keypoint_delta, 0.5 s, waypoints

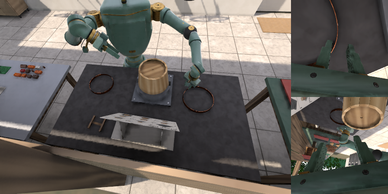R -183 496 580, 69 72 -9, -23 34 91, 56. L 268 883 632, -8 99 10, -63 -13 76, 30. Base. Camera 943, -5 85 53, 100 6 0

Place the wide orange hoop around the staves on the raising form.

R500500501501501499501501499 L501506496500501498502500499 B500500500
